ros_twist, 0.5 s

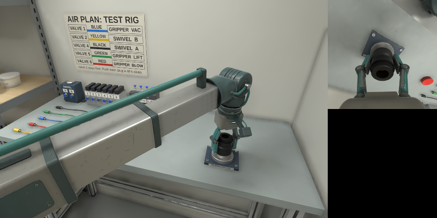R 667 -473 56, 0 0 -100, -50 86 0, 56. Camera 109 -435 494, 84 25 -49, 28 -96 -2

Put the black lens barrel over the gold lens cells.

twist: {linear: {x: 0.000, y: 0.000, z: -0.013}, angular: {x: 0.00, y: 0.00, z: 0.00}}
gripper: {position: 0.046}
